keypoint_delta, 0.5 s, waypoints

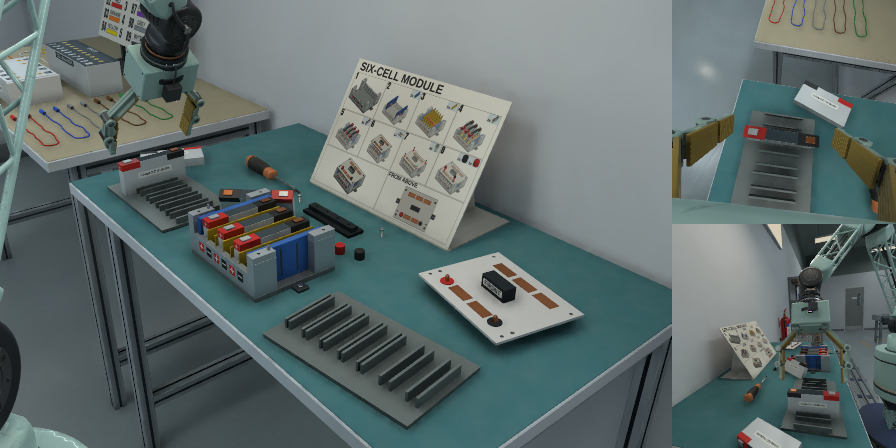R -408 548 1448, -32 87 38, 77 0 64, 166. Camera 668, 0 46 89, 100 0 0

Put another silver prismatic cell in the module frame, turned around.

R499531499528500526475501476
